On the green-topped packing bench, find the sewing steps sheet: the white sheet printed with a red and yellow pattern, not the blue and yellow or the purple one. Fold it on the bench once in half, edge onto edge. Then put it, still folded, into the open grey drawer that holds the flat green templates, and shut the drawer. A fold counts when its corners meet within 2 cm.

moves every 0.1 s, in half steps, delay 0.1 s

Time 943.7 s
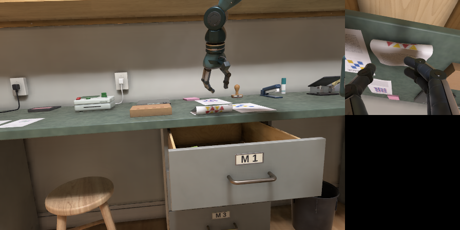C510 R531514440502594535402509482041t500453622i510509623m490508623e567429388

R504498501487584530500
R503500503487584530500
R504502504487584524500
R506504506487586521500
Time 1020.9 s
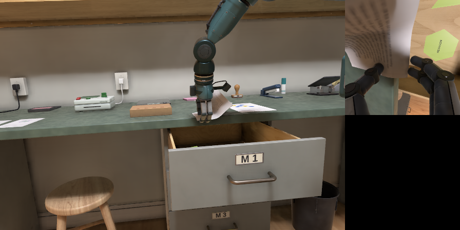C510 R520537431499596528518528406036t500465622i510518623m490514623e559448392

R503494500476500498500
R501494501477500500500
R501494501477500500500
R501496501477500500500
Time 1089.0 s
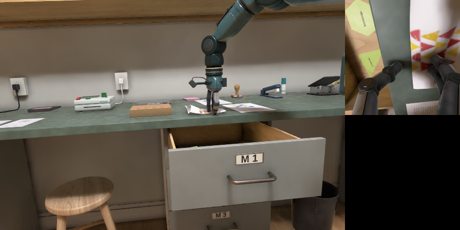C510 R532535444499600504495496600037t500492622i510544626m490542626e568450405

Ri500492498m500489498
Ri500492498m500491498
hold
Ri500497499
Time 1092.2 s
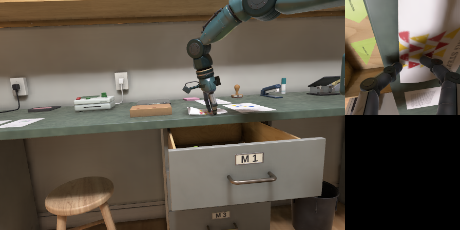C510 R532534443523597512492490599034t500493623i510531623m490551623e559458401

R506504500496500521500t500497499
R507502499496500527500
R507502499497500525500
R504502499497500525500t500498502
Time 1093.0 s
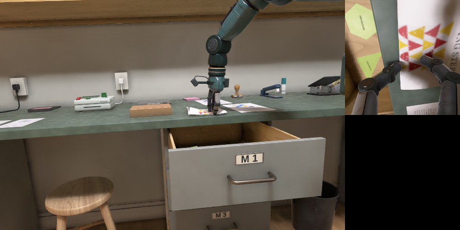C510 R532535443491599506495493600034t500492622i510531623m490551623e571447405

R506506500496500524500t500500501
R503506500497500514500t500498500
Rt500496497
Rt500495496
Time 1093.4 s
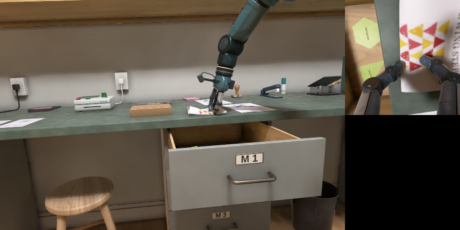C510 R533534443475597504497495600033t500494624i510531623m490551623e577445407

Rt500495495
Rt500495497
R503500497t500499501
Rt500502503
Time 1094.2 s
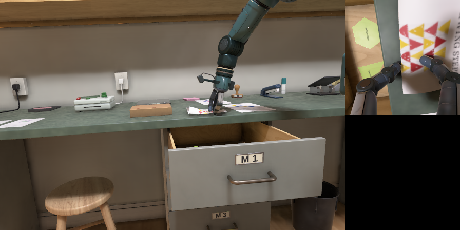C510 R532535443475597504496495600036t500491622i510531623m490551623e577445407

Rt500504502i500515500
Rt500501501i500510499
Rt500498500i500506500
Rt500495499
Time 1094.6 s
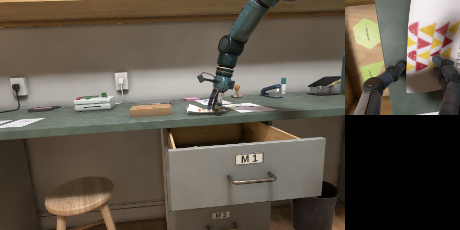C510 R532534443475597504496495600041t500496623i510551623m490551623e577445407

Rt500492497
Rt500491496
Rt500490497
Rt500495500
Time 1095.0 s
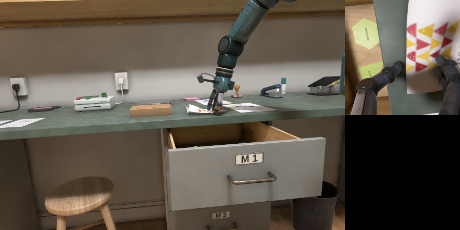C510 R532535443475597504496495600048t500490620i510553623m490551623e577445408

Rt500503503
Rt500506503
Rt500507502
R501504499501500493500t500509501
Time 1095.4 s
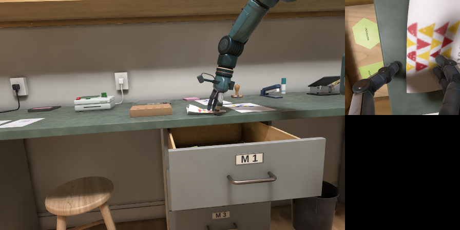C510 R532535443475597504496495600049t500489622i510553623m490551623e577445407

R500504500501500482500t500511500
R499506499500500475500t500509500
R499506499502500473500t500504500
R500506500503500480500t500495501
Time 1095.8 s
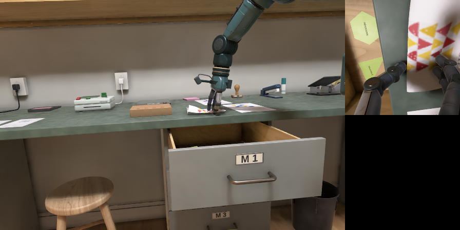C510 R532535443489599504496496600037t500501622i510553623m490551623e570448406

R503504500t500486501
Rt500487499
Rt500487499
Rt500485500
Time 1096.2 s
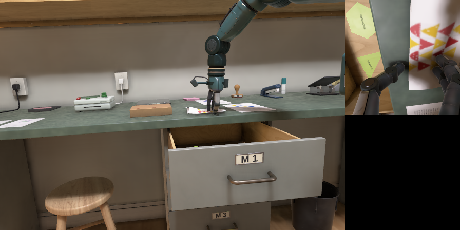C510 R532535444495600505495495600044t500494621i510553623m490551623e569448406

Rt500488503
Rt500495505
hold
hold
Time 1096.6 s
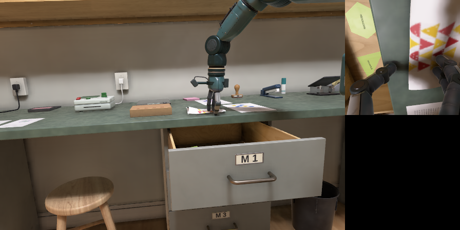C510 R532535443495600505495495600054t500484621i510553623m490551623e569448405

R501508499
hold
hold
R500508500499500487500
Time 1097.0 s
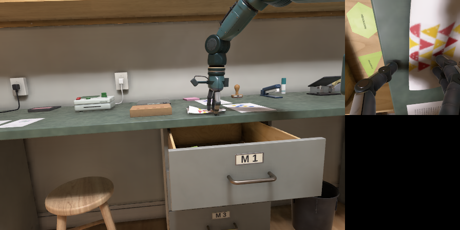C510 R532534443495600504495495600053t500486623i510553623m490551623e569448405

R497506500494500475500
R496504501493500470500
R497502500494500472500
R501502499499500482500
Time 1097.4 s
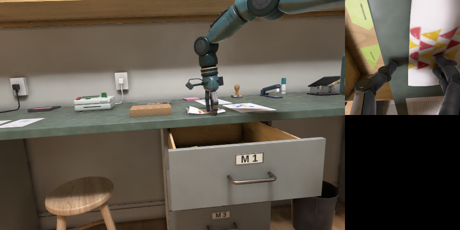C510 R532534444513599500495501600054t500484624i510553623m490551623e563457405

hold
R506502497
Rt500498501
hold
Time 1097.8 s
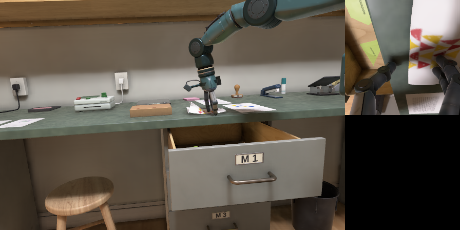C510 R532534444518598499495501600055t500483625i510554623m490551623e561462404

Rt500498502
Rm500504501
hold
Rm500504501
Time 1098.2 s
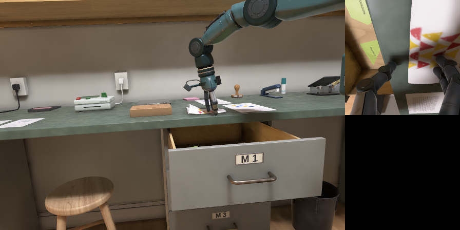C510 R532534444518598500495501600056t500484626i510554623m490554623e561462404

Rm500505500
Rm500506499
Rm500507499
Rm500506498
Rm500504499
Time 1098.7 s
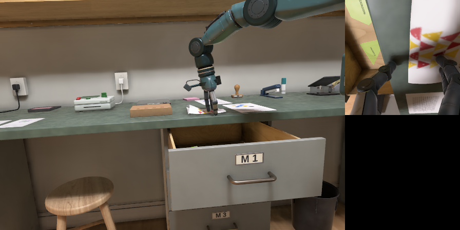C510 R532534444518598499495501600060t500484626i510554623m490563623e561462404

hold
hold
R504504499497500511500
R506504497496500524500
R507502499497500528500
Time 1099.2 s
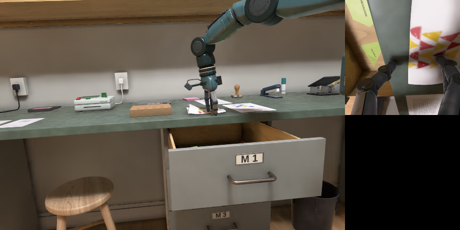C510 R532534444509600498495503600062t500483626i510553623m490566622e564457406

R507502499494500528500
R506500497494500528500
R504500499494500528500t500497501
R506500500494500528500t500497501
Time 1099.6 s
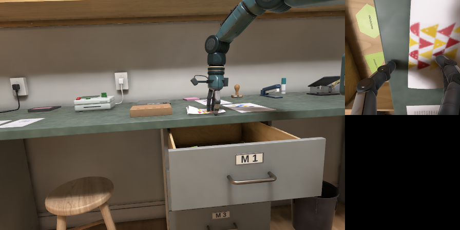C510 R532534444488599494494506600063t500482627i510553623m490566622e572450408

R507500499496500527500t500497501
R507500499496500527500t500497501
R506500500496500527500t500498501
R504502499497500517500
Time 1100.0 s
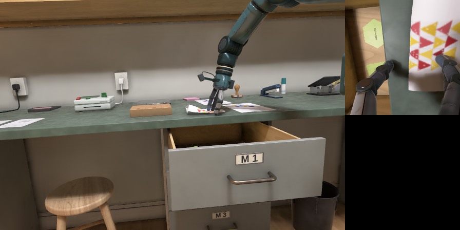C510 R533534444468594491493507599067t500478628i510553623m490566622e579447411

hold
R501502499499498501500
R501502499
hold
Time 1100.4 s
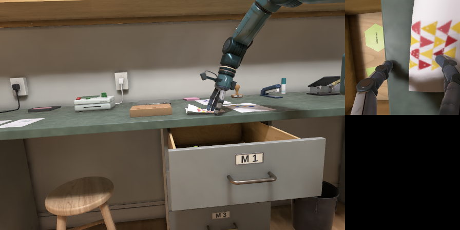C510 R533534444466594491492507599068t500478628i510553623m490567621e580448412

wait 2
Ri500503501
Ri500505500
Ri500506500
Ri500507499
Ri500507498
Ri500506498
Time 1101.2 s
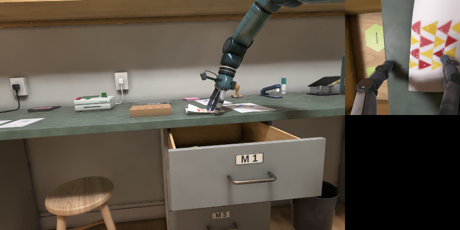C510 R533534444466594491492507599072t500478628i510562623m490567621e580448412

hold
hold
hold
R500502497497500489500
R497500497497500475500
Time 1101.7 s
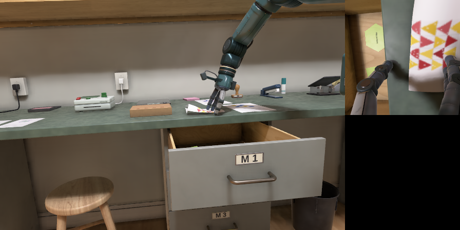C510 R533534444466594491492507599074t500478628i510566622m490567621e580448412

R494502497497500469500
R496502499497500469500
R499500499499500470500
R499502499499500470500
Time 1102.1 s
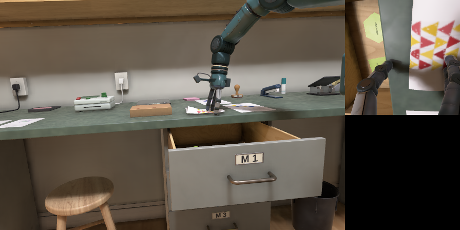C510 R532533444486598489493511599075t500478628i510566622m490567621e572452410

R499502499499500482500
hold
hold
hold
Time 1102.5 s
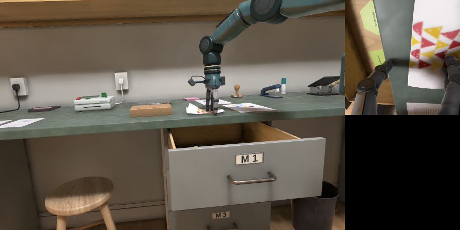C510 R532533444500599488495512599074t500478628i510566621m490567621e567459409

R503500497t500491499
Rt500487496
Rt500503497
Rt500512497
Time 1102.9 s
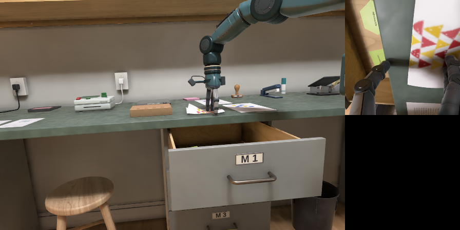C510 R532533444500599488495512599082t500470626i510566621m490566622e567459409

Rt500517496
hold
Rt500507497
hold
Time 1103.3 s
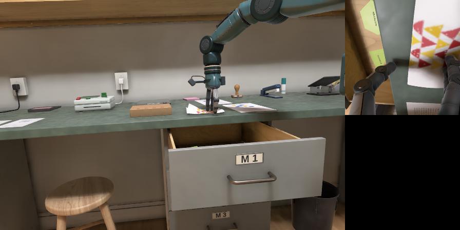C510 R532533444500599488495512599067t500485623i510566621m490566622e567459409

hold
Rt500500501
hold
Rt500499500
Rt500499500
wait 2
R504502496
hold
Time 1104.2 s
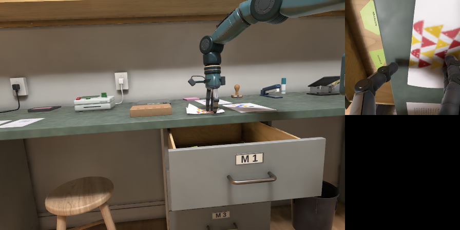C510 R532533444500599488495512599065t500487622i510566621m490566622e567459409

hold
hold
Rt500507499
hold
hold
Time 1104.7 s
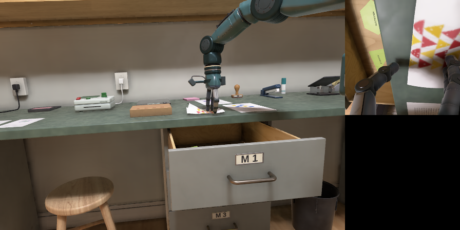C510 R532533444500599488495512599062t500490622i510566621m490566622e567458409

hold
hold
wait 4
R501506496510502496500
R500510494520504492500
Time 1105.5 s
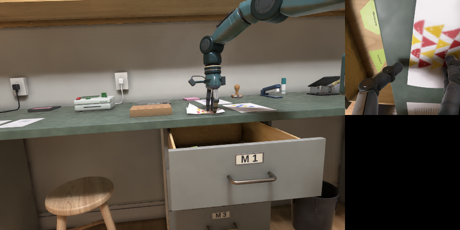C510 R532533444500599488495512599058t500494621i510566621m490566622e567458409

R500506494514502494500
R500502497
hold
hold
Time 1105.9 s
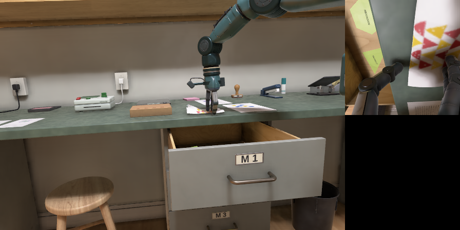C510 R531535443504600497497503600058t500494621i510566621m490566622e566455406

hold
Ri500495502m500494501
Ri500494501m500496500
Rm500496500
Ri500494500m500494500
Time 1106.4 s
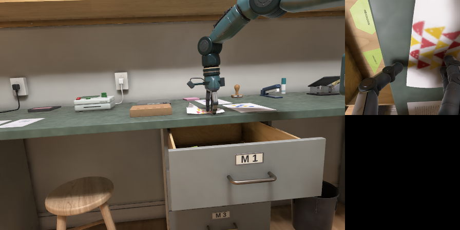C510 R532535443504600497497503600055t500494621i510564622m490561623e566455406

Ri500493501m500493501
Ri500492501
Rm500498500
hold
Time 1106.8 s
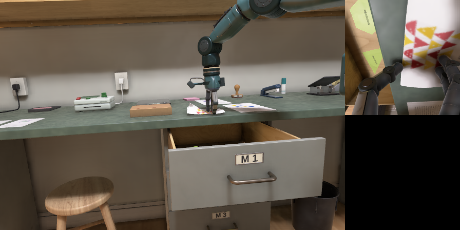C510 R531535444504600497497503600048t500494621i510557623m490555623e566455406

R503502497
hold
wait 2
R500502497507506507500
R499502496513510516500
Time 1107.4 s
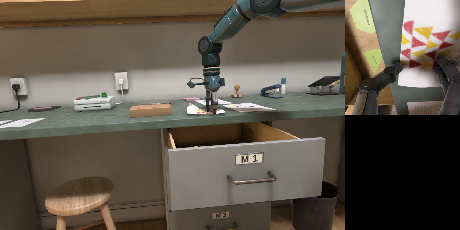C510 R531535444503600498497502600046t500494621i510554623m490554623e566455406

R501500496508508511500
hold
hold
hold
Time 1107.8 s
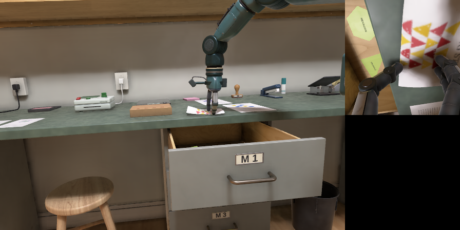C510 R531535443497600503502497600046t500494621i510553623m490554623e568450405

hold
hold
Rt500496501
hold
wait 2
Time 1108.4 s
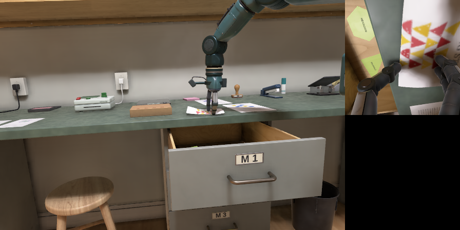C510 R531535443497600503502497600050t500490622i510553623m490554623e568450405

Rt500498501
Rt500497501
Rt500496501
R501502499
hold
Rt500499500
Rt500500499
Rt500501500
Rt500503500
Rt500501500i500492500m500493500
Rt500502500m500490500
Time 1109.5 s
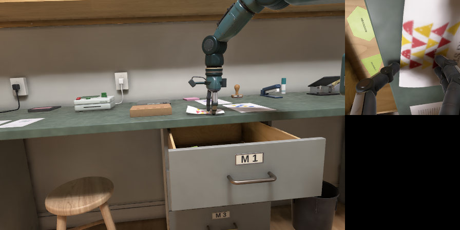C510 R531535443497600503502497600049t500490622i510553623m490554623e567450405

hold
hold
Rt500500501
Rt500498501
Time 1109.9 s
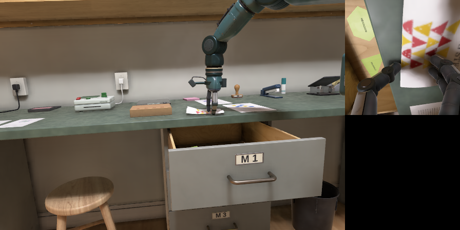C510 R531535443497600503502497600040t500491622i510545623m490545623e567450405

Rt500497501
Rt500496501
Rt500495501
Rt500494501
hold
Rt500496500
Rt500498500
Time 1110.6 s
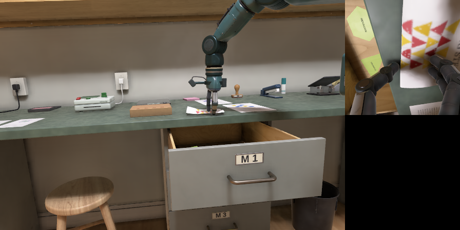C510 R531535443497600503502497600044t500487622i510545623m490545623e567450405

Rt500501500m500508500
Rt500504501m500507501
Rt500506501m500507501
Rt500507500m500507500
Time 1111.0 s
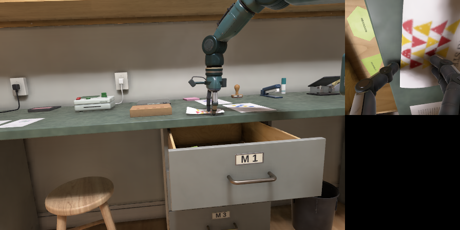C510 R531535443497600503502497600045t500489623i510545623m490552624e567450405

Rt500506499m500507499
Rt500503499
Rt500498499
Rt500493499m500501500
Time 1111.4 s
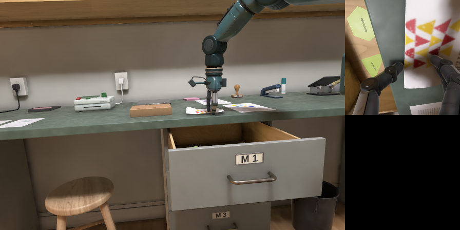C510 R531535443497600503502497600043t500494622i510545623m490558623e567450405

Rt500488500
Rt500494501
Rt500499501
Rt500504501
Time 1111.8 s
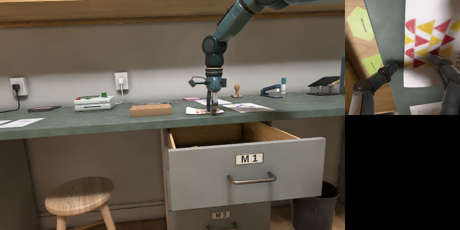C510 R531535443497600503502497600051t500486622i510545623m490559623e567450405

Rt500507501
R501502499501500501500t500509500
R503500500497502508500t500508500
R506500500493502516500t500505499
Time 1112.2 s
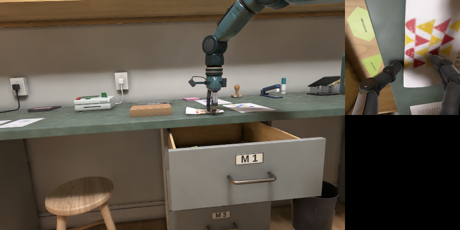C510 R531535443496600503502497600044t500494623i510545623m490559623e568450405

R506498500491502517500t500498500
R504498499491504517500t500494500
R501498499494502511500
R501500499499500504500t500496500
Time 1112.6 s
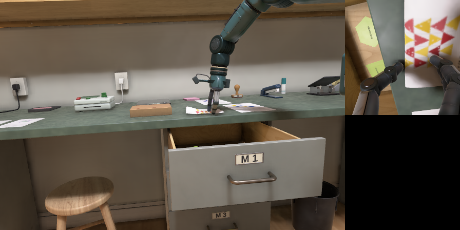C510 R531534444484599498505503600045t500493622i510545623m490559623e572448408

hold
R503500497
hold
hold
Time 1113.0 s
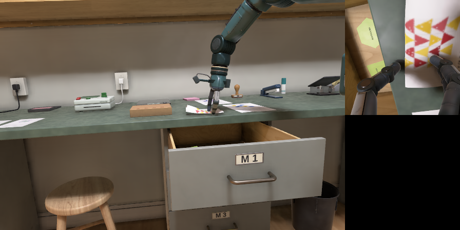C510 R531534443483598497505504600048t500490622i510545623m490559623e573448408

Ri500509500
Ri500508500
Ri500507500
Ri500507500
Ri500506500
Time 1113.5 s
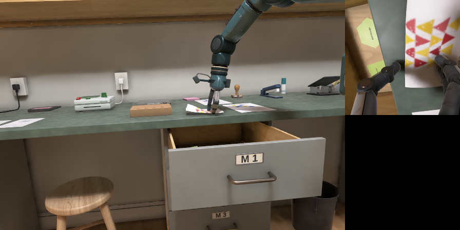C510 R531534443483598497505504600052t500490622i510553623m490559623e573448408

hold
hold
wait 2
R500504497503500489500
R499504496506502480500
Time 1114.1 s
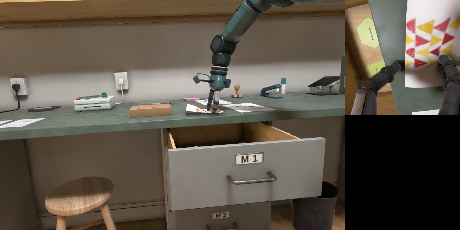C510 R531534444484599498505503600054t500490622i510558623m490559623e573448408

R497504497506502486500
R501502499503500494500
hold
hold
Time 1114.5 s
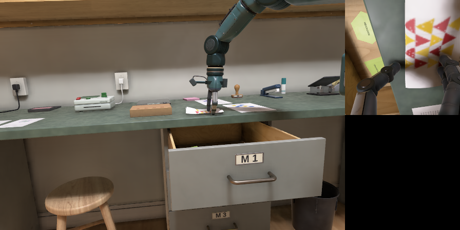C510 R531535443493600500505500600055t500490622i510559623m490559623e569450406

hold
hold
Ri500494500m500494500
Ri500489502m500489502
Ri500489501m500489501
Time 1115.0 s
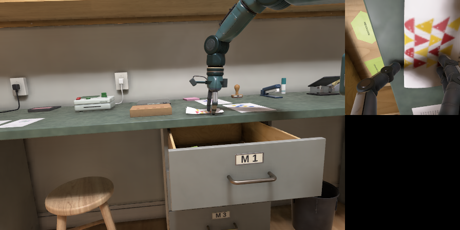C510 R531535443493600500505500600049t500490622i510553624m490554624e569450406

Ri500490500m500489500
Ri500492500m500491500
Ri500492499m500491499
hold
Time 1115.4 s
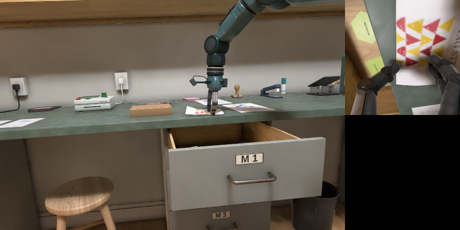C510 R531535443493600501505500600040t500489623i510543624m490544624e569450406

hold
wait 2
Rt500506498
hold
hold
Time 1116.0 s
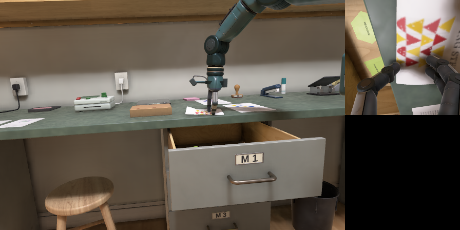C510 R531535443493600500505500600034t500491622i510540623m490540623e569450406

hold
hold
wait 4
R503502497507504496500
R501502496514508492500
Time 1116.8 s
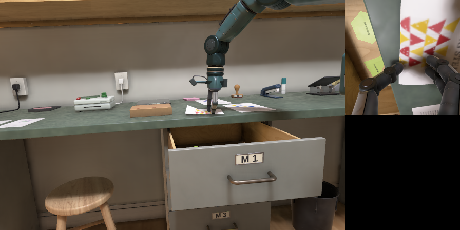C510 R531535444493600501506499600032t500494621i510540623m490540623e569450406

R499502496517508492500
R500502497517510492500
R503502497517510492500
R501502496516508490500
